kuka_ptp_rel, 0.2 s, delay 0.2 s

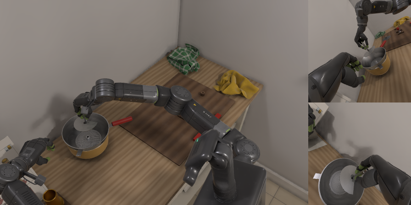R joints 115 16 -73 62 -118 81 -138, 718 -78 213, 8 2 -100, 100 5 8, 3, tips 16 35 124, 23 53 125, 7 53 125, -10 43 56, -22 41 51. L joints 109 26 -69 38 131 -75 -62, 708 137 215, 13 -45 -88, -25 85 -47, 22, tips 15 -28 124, 21 -65 126, 4 -65 125, -12 -66 122, -28 -68 109. Torso joints 135. Base. Camera 60 468 1125, 35 -60 -72, -86 -51 0

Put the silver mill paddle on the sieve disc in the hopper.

R: PTP_REL {A1 -1.87, A2 0.69, A3 -0.95, A4 1.85, A5 -1.14, A6 -1.36, A7 1.65}
R: GRIP(0.0)
L: GRIP(22.0)
